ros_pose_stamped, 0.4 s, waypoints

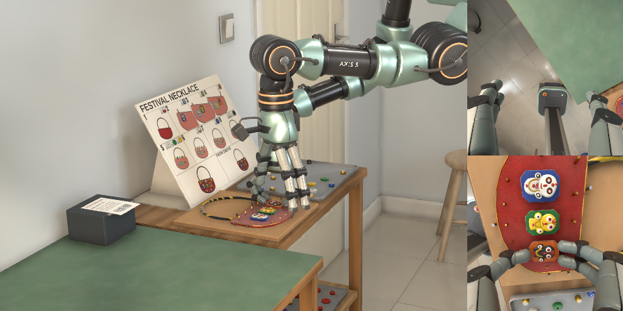R 392 -329 23, 5 -5 -100, 62 -78 7, 37, tips 0 -29 130, 12 25 131, -12 25 131. L 614 135 243, 0 0 -100, 0 -100 0, 126, tips 0 75 145, 12 -74 147, -12 -74 147. Base. Camera 1195 1283 699, -38 -88 -29, -91 41 -4
right_pose: {position: {x: 0.3925, y: -0.3294, z: 0.0232}, orientation: {x: 0.944, y: 0.328, z: 0.014, w: 0.033}}
right_gripper: {position: 0.0372}
right_thumb: {thumb_x: 0.0000, thumb_y: -0.0290, thumb_z: 0.1301}
right_index: {index_x: 0.0115, index_y: 0.0253, index_z: 0.1310}
right_middle: {middle_x: -0.0115, middle_y: 0.0255, middle_z: 0.1305}
left_pose: {position: {x: 0.6143, y: 0.1347, z: 0.2433}, orientation: {x: -1.000, y: 0.000, z: 0.001, w: 0.001}}
left_gripper: {position: 0.1261}
left_thumb: {thumb_x: 0.0000, thumb_y: 0.0751, thumb_z: 0.1454}
left_index: {index_x: 0.0115, index_y: -0.0741, index_z: 0.1465}
left_middle: {middle_x: -0.0115, middle_y: -0.0741, middle_z: 0.1465}
base: {forward: 0.0000, left: 0.0000, turn_left: 0.000}

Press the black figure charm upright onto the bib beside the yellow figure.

right_pose: {position: {x: 0.3923, y: -0.3293, z: 0.0230}, orientation: {x: 0.944, y: 0.328, z: 0.014, w: 0.033}}
right_gripper: {position: 0.0376}
right_thumb: {thumb_x: 0.0000, thumb_y: -0.0304, thumb_z: 0.1300}
right_index: {index_x: 0.0115, index_y: 0.0258, index_z: 0.1311}
right_middle: {middle_x: -0.0115, middle_y: 0.0260, middle_z: 0.1305}
left_pose: {position: {x: 0.6146, y: 0.1347, z: 0.2431}, orientation: {x: -1.000, y: 0.000, z: 0.001, w: 0.000}}
base: {forward: -0.0002, left: -0.0001, turn_left: 0.000}
